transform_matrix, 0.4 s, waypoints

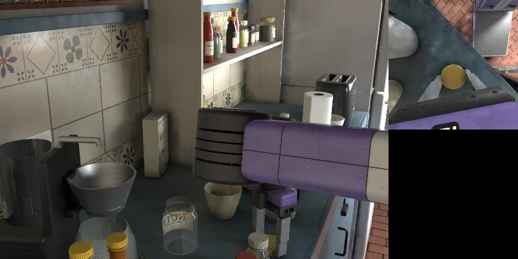R 346 -546 16, -1 0 -100, -20 98 0, 66. Camera 786 214 561, -31 -90 -30, -95 32 -1
matrix: -0.979 -0.204 -0.006 0.346 -0.204 0.979 0.000 -0.546 0.006 0.001 -1.000 0.016; gripper: 0.066

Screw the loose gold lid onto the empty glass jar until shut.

matrix: -0.981 -0.195 -0.007 0.346 -0.195 0.981 -0.004 -0.545 0.008 -0.002 -1.000 0.018; gripper: 0.057
